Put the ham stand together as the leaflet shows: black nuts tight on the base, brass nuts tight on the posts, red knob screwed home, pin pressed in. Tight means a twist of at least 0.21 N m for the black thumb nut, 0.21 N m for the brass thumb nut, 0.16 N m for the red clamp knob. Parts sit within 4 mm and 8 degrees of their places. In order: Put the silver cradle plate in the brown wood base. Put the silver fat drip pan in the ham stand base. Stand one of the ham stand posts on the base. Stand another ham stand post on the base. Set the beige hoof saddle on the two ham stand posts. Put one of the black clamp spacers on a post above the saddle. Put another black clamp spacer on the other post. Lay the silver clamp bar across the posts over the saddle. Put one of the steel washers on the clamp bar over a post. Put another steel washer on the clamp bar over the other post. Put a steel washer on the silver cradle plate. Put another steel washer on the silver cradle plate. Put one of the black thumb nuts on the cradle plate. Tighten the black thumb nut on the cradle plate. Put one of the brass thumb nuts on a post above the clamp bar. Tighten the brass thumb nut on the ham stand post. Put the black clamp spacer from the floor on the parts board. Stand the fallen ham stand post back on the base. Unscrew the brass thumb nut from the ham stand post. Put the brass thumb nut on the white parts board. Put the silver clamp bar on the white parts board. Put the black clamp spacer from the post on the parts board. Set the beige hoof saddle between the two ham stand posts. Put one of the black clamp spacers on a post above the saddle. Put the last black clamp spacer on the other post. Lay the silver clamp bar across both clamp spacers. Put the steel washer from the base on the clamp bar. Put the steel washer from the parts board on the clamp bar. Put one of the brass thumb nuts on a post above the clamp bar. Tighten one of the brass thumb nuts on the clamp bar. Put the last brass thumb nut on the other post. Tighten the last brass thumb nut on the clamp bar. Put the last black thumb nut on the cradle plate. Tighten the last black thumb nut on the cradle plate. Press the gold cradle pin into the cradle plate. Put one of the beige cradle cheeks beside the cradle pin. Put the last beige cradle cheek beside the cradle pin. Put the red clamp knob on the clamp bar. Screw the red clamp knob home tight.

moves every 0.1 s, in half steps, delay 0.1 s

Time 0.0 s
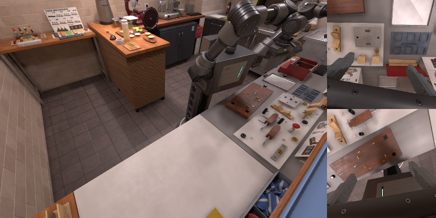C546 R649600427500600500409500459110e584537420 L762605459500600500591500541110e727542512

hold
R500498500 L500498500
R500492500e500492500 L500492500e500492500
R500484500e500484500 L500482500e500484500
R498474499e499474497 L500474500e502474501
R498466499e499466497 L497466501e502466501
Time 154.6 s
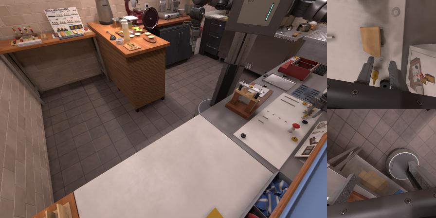C546 R553603512500600500502500600110e525512561 L750674406500600500535500406032e771560445

L497508501
L497510501
L498512499
L498512499
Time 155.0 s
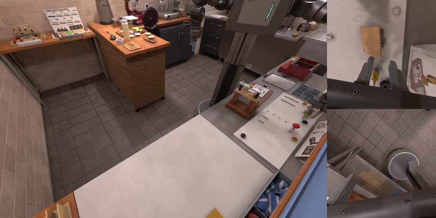C546 R554603512500600500502500600110e525512561 L750675406500600500535500406032e771561444

L498512499
L498512499
L500512500
L497512501
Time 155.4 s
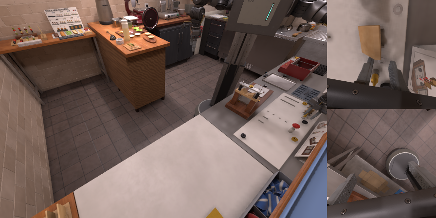C546 R554603512500600500502500600110e525512561 L750678406500600500535500406032e769563444

L498510499
L500508500
L500508500
L500508500
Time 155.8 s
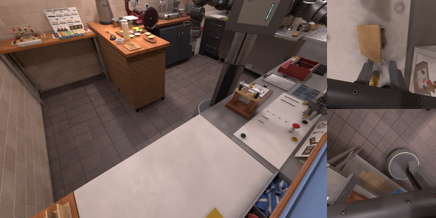C546 R554603512500600500502500600110e525512561 L749680405500600500535500406032e768565444

L500500500
hold
hold
hold
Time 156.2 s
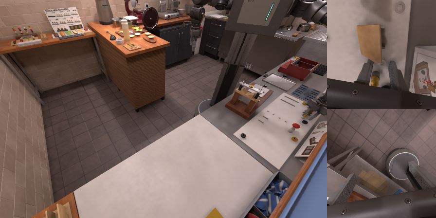C546 R554603513500600500502500600110e525512561 L749680406500600500535500406032e768565444

hold
hold
L500500500500500500468
hold
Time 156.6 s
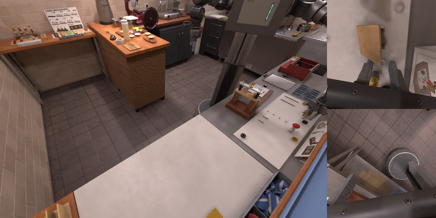C546 R554603513500600500502500600110e525512561 L749680406500600500535500406032e768565444

hold
hold
hold
hold
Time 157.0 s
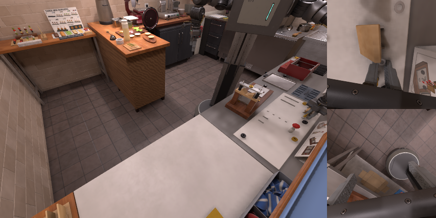C546 R554603512500600500502500600110e525512561 L749680405500600500535500406014e768565444

L501482503
L498460504
L488438519500502500500
L474432541500506500500
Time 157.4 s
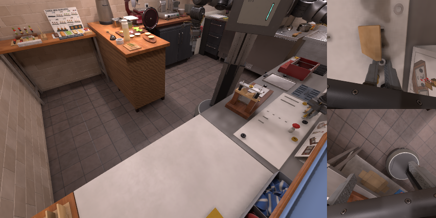C546 R554603512500600500502500600110e525512561 L749676406500600500535500406013e770562445

L458442571500512500500
L445462592502514501500
L435480605502516501500e513488505
L435488605502516501500e497492497
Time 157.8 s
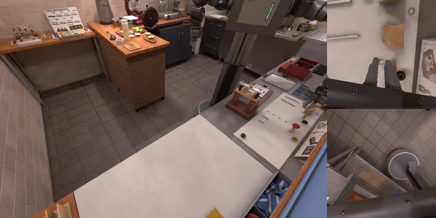C546 R554603513500600500502500600110e525512561 L742666417500600499529499404013e778555447

L435492605500516500500e488500493
L435492605502514501500
L434492607502514501500
L436492608502516501500
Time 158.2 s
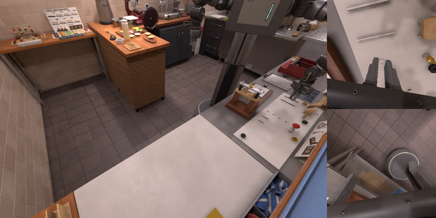C546 R554603512500600500502500600110e525512562 L729663438500600499519499402014e777555446

L436492608500516500500
L435492605500516500500
L436494603500516500500e408528471
L436496603501516498500e389532470
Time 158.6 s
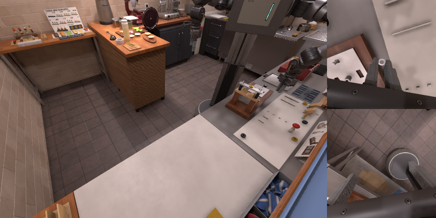C546 R554603512500600500502500600110e525512561 L717662458499600499509499400014e767560442

L439500600501514498500e374538476
L445506592502512501500e377540488
L461516564500510500500e412538494
L480524533
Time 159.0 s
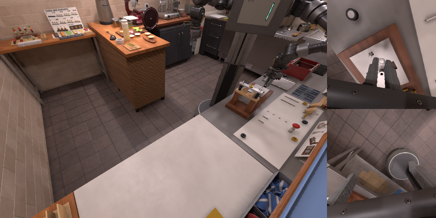C546 R553603512500600500502500600110e525512561 L705662478500600499499499400013e744567438

L495520513
L501510503502500501500
hold
hold
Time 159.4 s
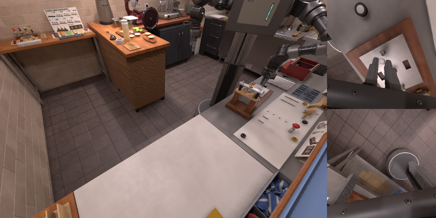C546 R554603512500600500501500600110e525512561 L702665482500600499496499400014e738571438

hold
L508500501
L517504501
L520508499
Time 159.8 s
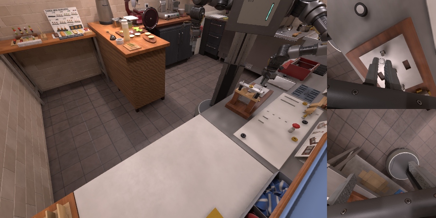C546 R553603512500600500502500600110e525512561 L702665482500600500497500400014e739571438

L513508499
L506506500498500499500
hold
hold
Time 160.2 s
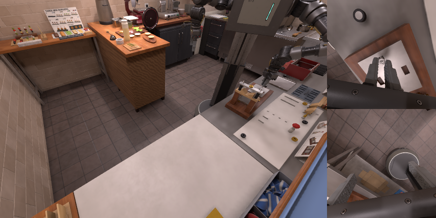C546 R554603512500600500502500600110e525512561 L705667482500600500497500400013e742572439

hold
hold
hold
L501502498502500501500
